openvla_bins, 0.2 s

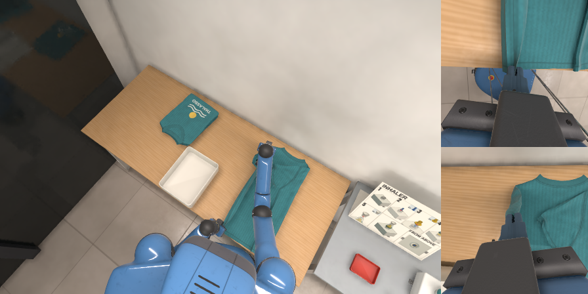R 275 7 1519, 21 -6 98, 92 36 -18, 3. L 8 447 1438, 32 28 91, 76 50 -42, 2. Base. Camera 2388, 0 -42 -91

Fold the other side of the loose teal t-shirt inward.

136 133 126 128 128 128 0 132 130 128 128 128 128 0 128 128 128
